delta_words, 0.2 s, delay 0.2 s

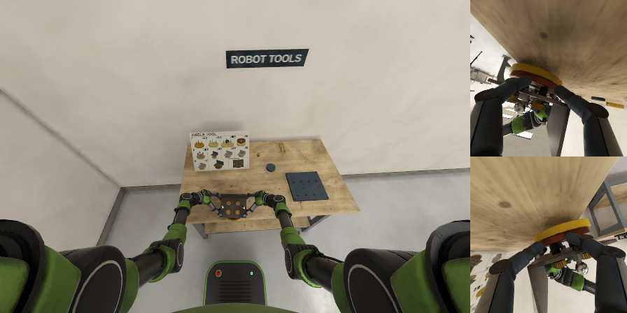R 57 967 380, -82 57 -6, 0 -11 -99, 60, tips 0 -17 146, 12 34 145, -12 84 142. L -86 968 383, 81 58 -10, 3 13 99, 60, tips 0 18 145, 12 -34 146, -12 -85 142. Base. Head 0 52. Camera 1023, 0 79 62, 100 0 0

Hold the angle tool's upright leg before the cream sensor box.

R left 5 up 1 tipnear 2 tipright 1 close 1t500500500i500499504m500500499 L right 5 up 2 tipnear 2 ccw 1 close 1t500499500i500500500m500500500 B500500500 E500500
